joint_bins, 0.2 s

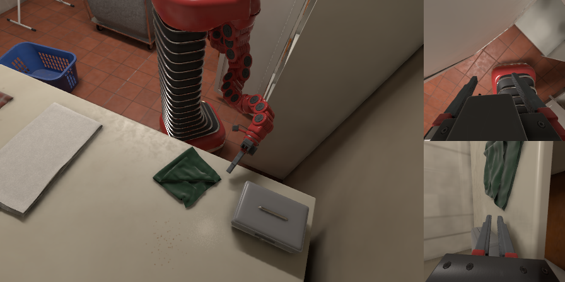R joints 69 12 30 23 -4 -33 -36, -154 -754 947, -78 -47 -41, 35 21 -91, 13. L joints -6 4 -33 36 -87 -39 -50, 407 168 697, 0 0 -100, 0 -100 0, 80. Torso joints 566. Camera -451 -1032 1750, 29 45 -84, 92 -38 12

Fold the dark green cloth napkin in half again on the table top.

128 131 129 128 130 125 102 169 128 128 128 128 128 128 128 255 127
